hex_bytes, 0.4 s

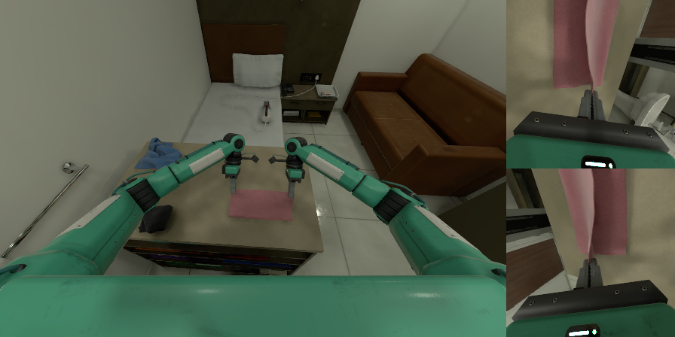R 162 629 380, -4 83 -55, 6 55 83, 2. L -87 625 397, -5 83 -55, -6 -55 -83, 2. Base. Head 0 50. Camera 1504, 0 77 64, 100 0 0

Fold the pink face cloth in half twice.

81794683A95F8037FCFFF7F56B58526B680480BFFF800800800800800
